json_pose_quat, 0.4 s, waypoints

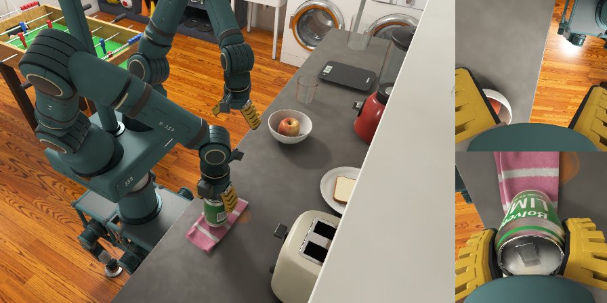R 508 -113 101, 0 -1 -100, 100 -1 0, 60. L 444 106 186, 0 0 -100, -100 1 0, 87. Camera 794 -549 800, -35 61 -71, 87 50 0
{"right": {"position": [0.508, -0.113, 0.101], "rotation": [0.001, 0.711, 0.703, -0.004], "gripper": 0.060}, "left": {"position": [0.444, 0.106, 0.186], "rotation": [0.002, -0.702, 0.712, -0.001], "gripper": 0.087}}

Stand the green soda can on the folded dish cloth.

{"right": {"position": [0.508, -0.112, 0.094], "rotation": [0.001, 0.711, 0.703, -0.003], "gripper": 0.052}, "left": {"position": [0.443, 0.106, 0.186]}}
